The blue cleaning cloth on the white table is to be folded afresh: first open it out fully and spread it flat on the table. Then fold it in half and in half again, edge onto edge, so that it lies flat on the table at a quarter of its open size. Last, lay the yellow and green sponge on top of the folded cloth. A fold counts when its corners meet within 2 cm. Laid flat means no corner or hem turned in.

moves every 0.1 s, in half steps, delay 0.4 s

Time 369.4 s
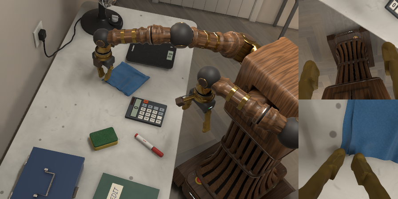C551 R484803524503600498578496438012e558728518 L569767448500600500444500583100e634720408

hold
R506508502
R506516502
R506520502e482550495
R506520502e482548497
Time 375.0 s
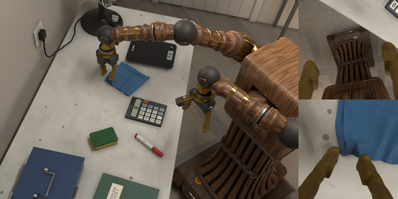C551 R488798524504600497578495438030e561723517 L569767448500600500444500583100e634720408

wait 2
R512464469500500500519
R519434437500498500531
R523418411500486502500
R523430407504472504522
R518452415506450508500
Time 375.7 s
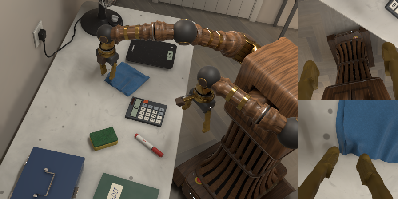C551 R488798524505600497578495438030e561723517 L569767448500600500444500583100e634720408

R514472423509432510503
R510486429511418511500
R509494431511412511503e504530458
R509498431511412511500
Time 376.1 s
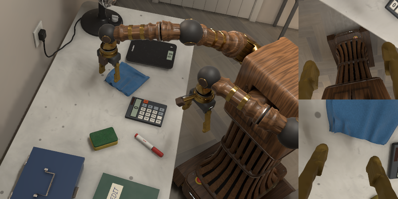C551 R490787511503600499583496445064e567718510 L569767448500600500444500583100e634720408

R509500431511412511503
R509500431511412513500
R509500431511410513503
R508498429513410513500
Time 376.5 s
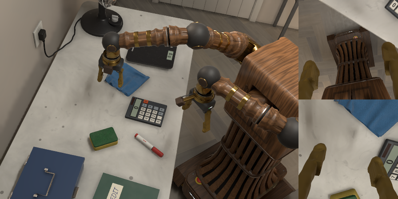C551 R491784499496600505599504487070e572717503 L569767448500600500444500583100e634720408

R508498429513410513503
R508498429513412513500
R506498430511412511503
R506498430511412511500
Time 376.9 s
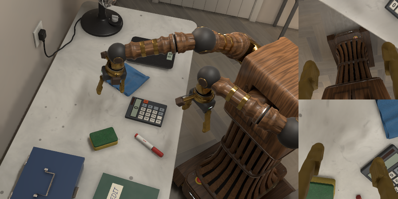C551 R492784488487599507593510536076e577715498 L569767448500600500444500583100e634720408

R506498430511410511503
R508498429511410513500
R510498429511410513500
R510500429511412513500
